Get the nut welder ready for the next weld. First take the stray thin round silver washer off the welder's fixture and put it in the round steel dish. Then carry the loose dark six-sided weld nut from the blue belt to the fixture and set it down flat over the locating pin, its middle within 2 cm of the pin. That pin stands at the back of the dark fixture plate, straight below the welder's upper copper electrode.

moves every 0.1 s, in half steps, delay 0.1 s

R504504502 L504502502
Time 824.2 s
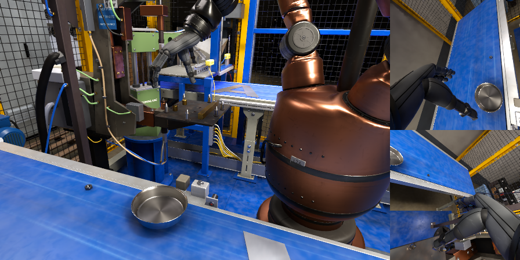C522 R490525490500600500408500461080t513490603i518589604m503590605r489590602e576431497 L489526393500600501592500539081t513510603i518411604m503411605r489410602e582439392

R504508504 L504504502
R504516502e474520500 L504514502e477528492
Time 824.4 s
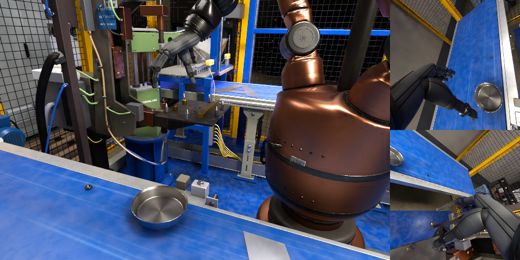C522 R490525490500600500408500461080t513490603i518589604m503590605r489590602e576431497 L489526393500600501592500540081t513510603i518411604m503411605r489410602e582439391

R504528502e476534500 L504526502e479542492
R504540504e476546500 L504538502e479554492
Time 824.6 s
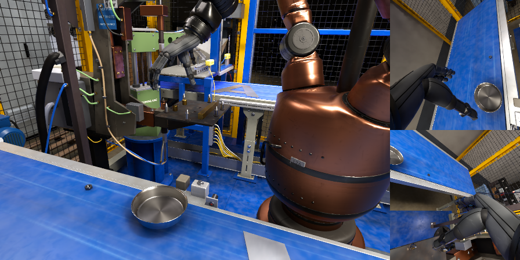C522 R490527490500600500408500461080t513490603i518589604m503590605r489590602e575432497 L489528393500600501592500540081t513510603i518411604m503411605r489410602e582440392

R504548504e472550500 L504546502e477558494
R504556502e466552501 L504554502e474562496
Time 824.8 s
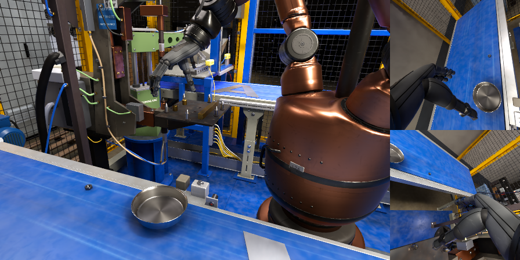C522 R490533490500600500408500461080t513490603i518589604m503590605r489590602e575439497 L489534393500600501592500540081t513510603i518411604m503411605r489410602e582447392

R502552502e470550500 L504550502e475560494
R502546502e474550500 L504544500e479558492
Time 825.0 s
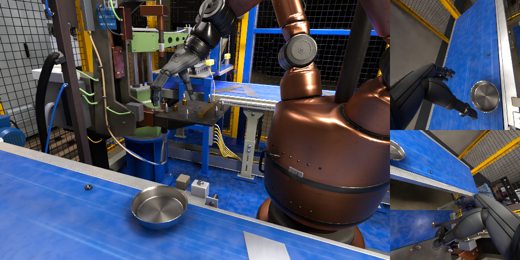C522 R490539490500600500408500460080t513490603i518589604m503590605r489590602e574444498 L489540393500600501592499540081t513510603i518411604m503411605r489410602e581452392

R504546502e474550500 L506544500e479558492
R504544502e476548500 L504542502e479556492
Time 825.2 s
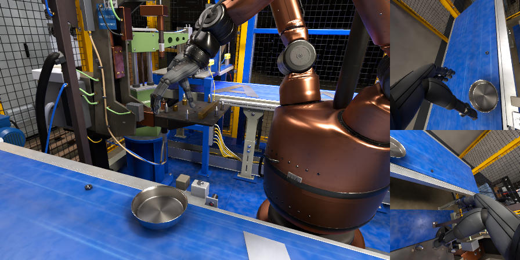C522 R490542490500600500408500460080t513490603i518589604m503590605r489590602e574446498 L489543393500600501592500540081t513510603i518411604m503411605r489410602e581454392

R504544504e476548500 L504542502e479556492
R504544504e476548500 L504542502e479556492
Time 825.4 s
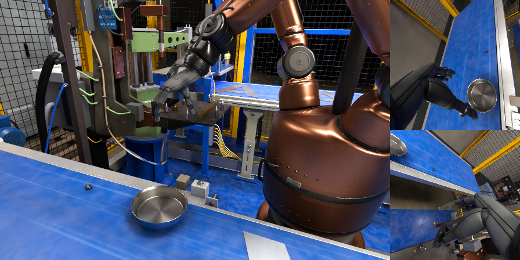C522 R490546490500600500408500460080t513490603i518589604m503590605r489590602e574450498 L489547393500600501592500540081t513510603i518411604m503411605r489410602e581459392

R504544502e476548500 L504542502e479556492
R504542502e476548500 L504540502e479556492
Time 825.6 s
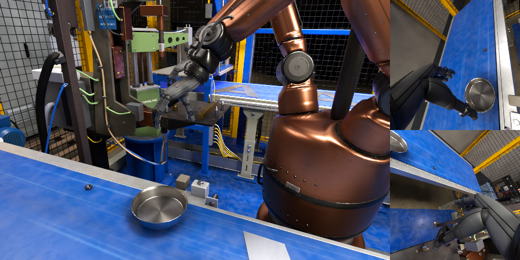C522 R490551490500600500408500461080t513490603i518589604m503590605r489590602e574455498 L489552393500600501592500540081t513510603i518411604m503411605r489410602e581463392

R504542504e478548500 L504540500e481556491
R504542502e478548500 L504540500e481556491
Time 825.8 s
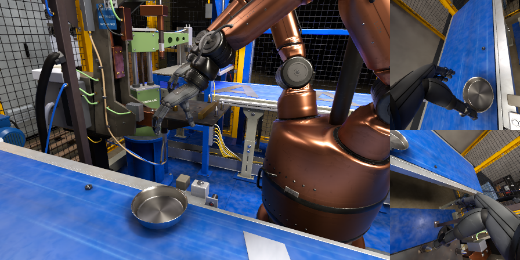C522 R490555490500600500408500461080t513490603i518589604m503590605r489590602e574459498 L489556393500600501592500540081t513510603i518411604m503411605r489410602e581468392

R502544502e476548500 L504542502e479556492
R502544502e476548500 L504542502e479556492
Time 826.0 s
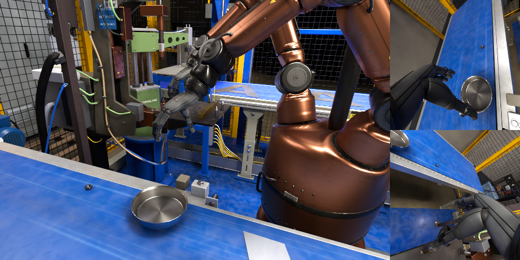C522 R490560490500600500408500461080t513490603i518589604m503590605r489590602e574464498 L489561393500600501592500540081t513510603i518411604m503411605r489410602e581472392

R504542502e478548500 L504540502e481556491
R504534502e484546499 L504532502e483554489
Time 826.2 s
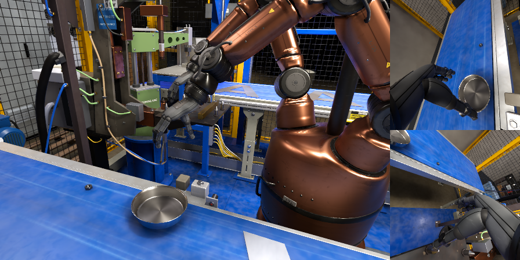C522 R490565490500600500408500461080t513490603i518589604m503590605r489590602e574470498 L489566393500600501592500540081t513510603i518411604m503411605r489410602e581479392

R504524504e484536499 L504522502e485544489
hold
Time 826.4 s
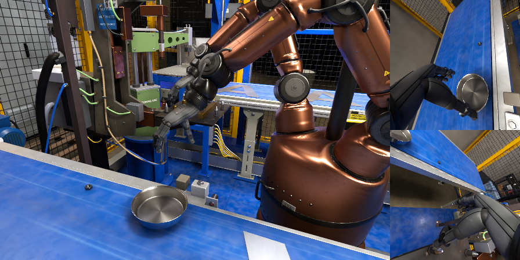C522 R490568490500600500408500461080t513490603i518589604m503590605r489590602e575474497 L489569393500600501592500539081t513510603i518411604m503411605r489410602e582482391

hold
hold
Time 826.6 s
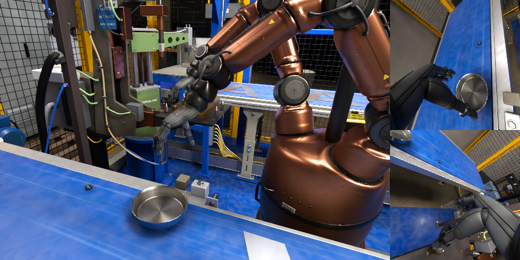C522 R490568490500600500408500461080t513490603i518589604m503590605r489590602e575474497 L489568393500600501592500540081t513510603i518411604m503411605r489410602e582483391

hold
hold
hold
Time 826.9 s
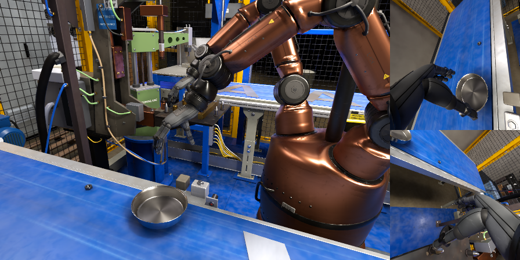C522 R490568490500600500408500461080t513490603i518589604m503590605r489590602e575474497 L489569393500600501592500540081t513510603i518411604m503411605r489410602e582482391

Ri499500500m500494500r500499500
Ri497500500m500472495r500483501
Ri496500500m501453477r501456489
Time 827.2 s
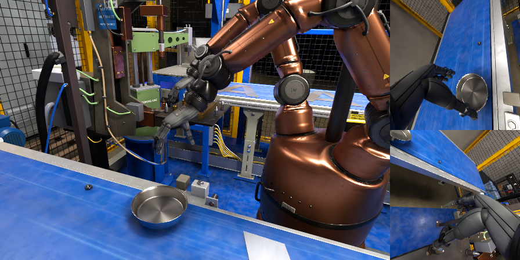C522 R490568490500600500408500461080t513490603i517589604m503579605r489585603e575474497 L489569393500600501592500540081t513510603i518411604m503411605r489410602e582482391

Ri496500500m502458464r502448464
Rm502478467r502466456
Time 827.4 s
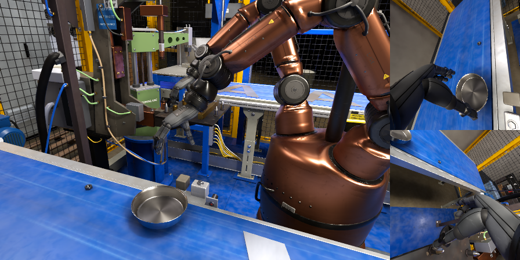C522 R490568490500600500408500461067t513490603i514589604m503550591r490556597e575474497 L489569393500600501592500540081t513510603i518411604m503411605r489410602e582482391

Rm501493482r501489467
hold
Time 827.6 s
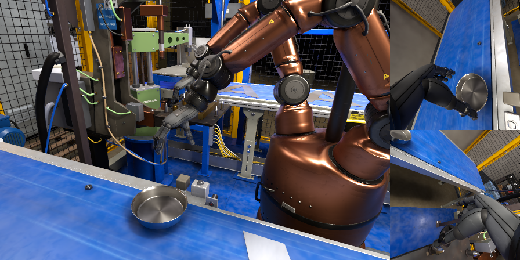C522 R490568490500600500408500461061t513490603i513589604m505538569r491534564e575474497 L489569393500600501592500540081t513510603i518411604m503411605r489410602e582482391

Rm500499495r500500495
Rt500505501i500494501 L506502498
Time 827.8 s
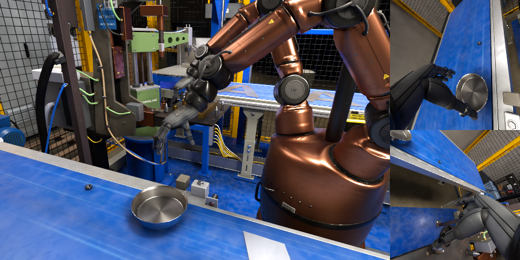C522 R490568490500600500408500461060t513489603i513589604m505536566r491534557e575474497 L489569393500600501592500540081t513510603i518411604m503411605r489410602e582482391

R507504508500506500500t500510499i500486495m500500498 L513498485
R511504517500514500500t500512494i500485489 L522494468500498500500
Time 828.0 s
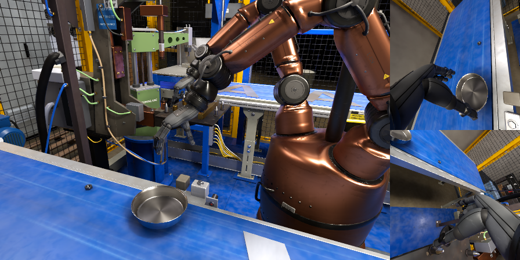C522 R490568491500600500407500462051t513495604i513580604m505536562r491534555e576474497 L490569391500600501592500540081t513510603i518411604m503411605r489410602e582482391

R518502527500524502500t500513488i500488487 L534492445
R523502534500530500500t500511488i501491492 L545492426500496500500
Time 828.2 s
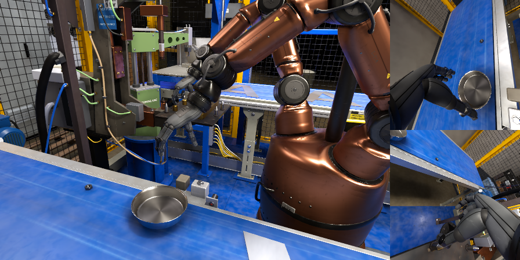C522 R492568493500600500405500470037t513504598i513571594m505536563r491534555e578474497 L493567386500600501592499540081t513510603i518411604m503411605r489410602e585480388

R527504540500534500500t500512492i500497497 L552488418498494500500
R527506544502536500500t500506496i500496499 L558486417
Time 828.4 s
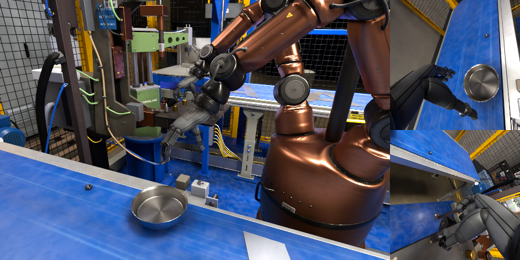C522 R494567497500600500402500483028t513511592i513567592m505536563r491534555e581473497 L498566377500600501591500542081t513510603i518411604m503411605r489410602e590477383

R530506546502536500500t500503499i500496500 L558484417500496500500
R527502544500536500500t500501500i500498500 L554484416500496500500
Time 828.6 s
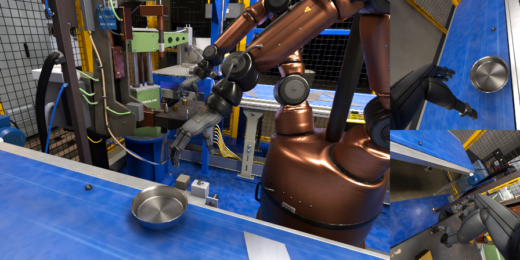C522 R496567500500600501400500493024t513514590i513565591m505536563r491534555e582473497 L503565370500600500590500543081t513510603i518411604m503411605r489410602e593476381

R527496544500538500500t501507499i501493498m500500498r500500498 L554484416498496500500
R527494544500538502500t500501500i500498500m500500499r501500500 L556482416498494500500
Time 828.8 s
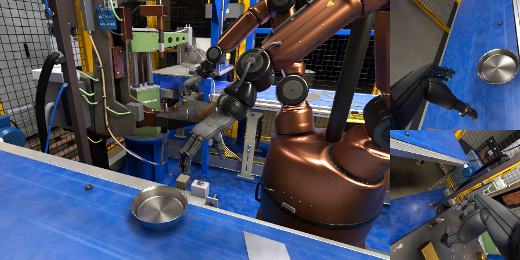C522 R498567504500600501400500507023t513514591i513564591m505536563r491534555e584472496 L508563361500600500590500544081t513510603i518411604m503411605r489410602e598474375

R529494544500536502500t500505499i501493498m500500498r500500499 L556478414500494500500
R529492542500536502500t500499500i499502501m500500501r500500501e488494471 L554478414500496500500
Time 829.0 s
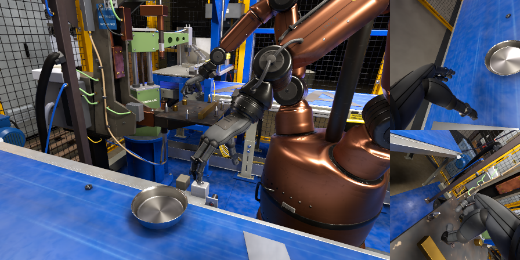C522 R501567508500600501403499524018t513517590i514560591m505536561r492534555e585470491 L516560349500600500588500547081t513510603i518411604m503411605r489410602e608473368

R529492542500536500500e484494469 L550482418500496500500
R529490544500538500500i499504501 L546486422500496500500
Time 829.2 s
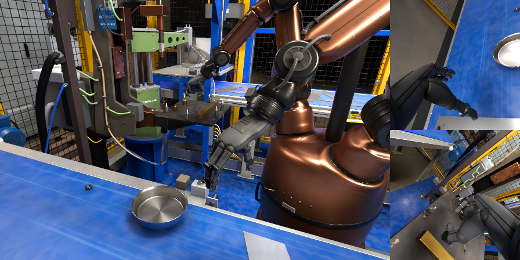C522 R503567512499600501407499536018t513517590i514561591m505536562r492534555e584469487 L521557339500600501588500548081t513510603i518411604m503411605r489410602e613473364

R531492544500538500500 L543488431498496500500
R531492540498536500500i500501500 L538490443498496500500
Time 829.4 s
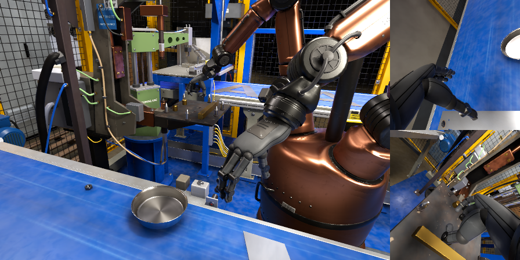C522 R505567515499600501411499546020t513517590i514562591m505536562r492534555e584469485 L524556333500600501587500549081t513510603i518411604m503411605r489410602e615473362

R531494538498536500500 L531492460
R529494540500536500500 L522496474
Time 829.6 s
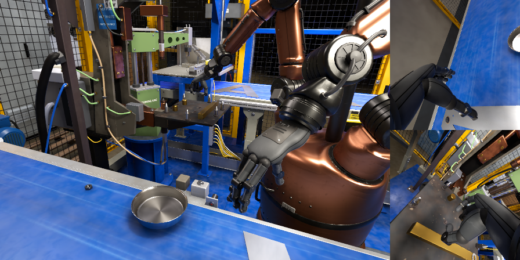C522 R508567520499600500420499561020t513517590i514563591m505536562r492534555e581468479 L529555326500600500587500550081t513510603i518411604m503411605r489410602e620473360

R527496540500536498500 L511498489
R527496540500536500500
